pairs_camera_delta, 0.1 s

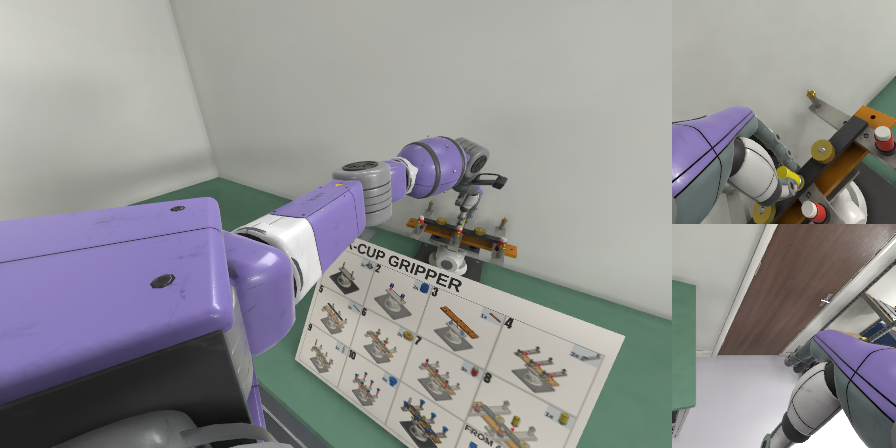R 461 217 -274, 0 85 52, 96 -15 25, 96, tips 15 -12 123, 21 106 124, 4 106 125, -13 107 122. L 370 -14 654, -2 85 53, -73 35 -59, 8, tips 15 -35 124, 23 -56 125, 7 -59 125, -10 -43 56. Base. Head 63 32. Camera 517, 0 -85 -52

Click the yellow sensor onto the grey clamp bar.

R: position x=+0 y=+0 z=+0 thumb thumb_x=+0 thumb_y=+0 thumb_z=+0 | L: position x=+0 y=+1 z=+0 grip=-8 thumb thumb_x=+2 thumb_y=-19 thumb_z=-8 index index_x=-2 index_y=+11 index_z=-4 middle middle_x=-1 middle_y=+10 middle_z=-5 ring ring_x=+0 ring_y=+1 ring_z=+1 | base forward=+0 left=+0 turn_left=+0.0 | head pan=-0.1 tilt=+0.0
